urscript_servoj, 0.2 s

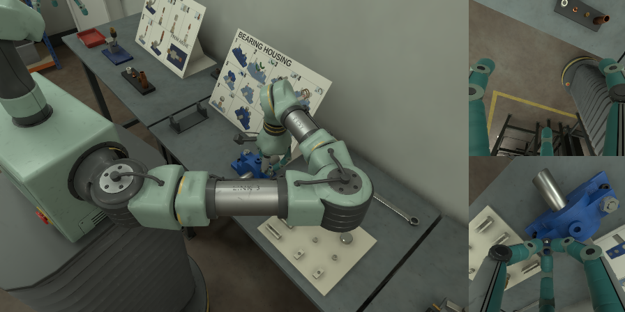R joints 98 60 -97 120 -120 107 -165, 415 -292 109, 0 0 -100, 98 20 0, 14, tips 0 -15 146, 13 7 146, -13 8 146. L joints 154 71 -131 81 -135 148 -104, 379 555 324, 0 0 -100, 65 -76 0, 142, tips 0 82 147, 71 -41 147, -71 -41 147. Torso joints 360. Base. Camera -93 -565 792, 52 41 -75, 62 -78 0
servoj([1.7136, 1.0480, -1.6915, 2.1026, -2.1027, 1.8611, -2.8861]) # right
rq_move(230) # right
set_thumb([0.000, -0.015, 0.146]) # right
set_index([0.013, 0.007, 0.146]) # right
set_middle([-0.013, 0.008, 0.146]) # right
servoj([2.6879, 1.2349, -2.2893, 1.4197, -2.3615, 2.5911, -1.8070]) # left
rq_move(0) # left
set_thumb([0.000, 0.082, 0.147]) # left
set_index([0.071, -0.041, 0.147]) # left
set_middle([-0.071, -0.041, 0.147]) # left
set_torso([0.360])
set_base([0.000, 0.000, 0.0000])

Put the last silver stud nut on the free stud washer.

servoj([1.7009, 1.0518, -1.6962, 2.0989, -2.1095, 1.8473, -2.8868]) # right
rq_move(255) # right
set_thumb([0.000, -0.011, 0.145]) # right
set_index([0.010, 0.004, 0.144]) # right
set_middle([-0.011, 0.007, 0.145]) # right
set_base([0.000, 0.000, 0.0001])
